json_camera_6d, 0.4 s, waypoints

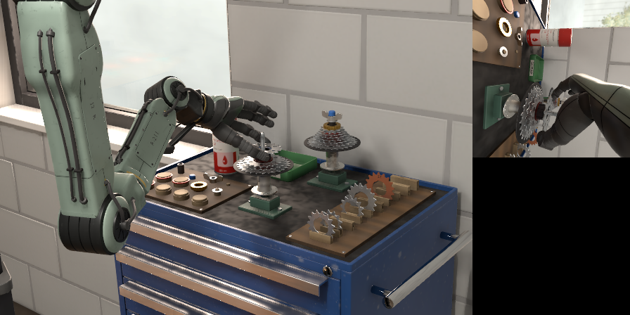R 58 -24 1634, 83 55 12, 12 -39 91, 103, tips 19 11 149, 27 105 149, 5 161 140, -19 155 133. Base. Camera 656, -5 -94 -33
{"arm": {"position": [0.058, -0.024, 1.634], "rotation": [-0.548, 0.739, 0.391, 0.123, -0.391, 0.912], "gripper": 0.103, "thumb": [0.019, 0.011, 0.149], "index": [0.027, 0.105, 0.149], "middle": [0.005, 0.161, 0.140], "ring": [-0.019, 0.155, 0.133]}, "base": [0.000, 0.000, 0.000]}

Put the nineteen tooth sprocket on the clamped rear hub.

{"arm": {"position": [0.056, -0.024, 1.633], "rotation": [-0.548, 0.739, 0.391, 0.123, -0.391, 0.912], "gripper": 0.088, "thumb": [0.020, 0.016, 0.149], "index": [0.027, 0.101, 0.149], "middle": [0.005, 0.161, 0.140], "ring": [-0.020, 0.155, 0.133]}, "base": [0.000, 0.000, 0.000]}
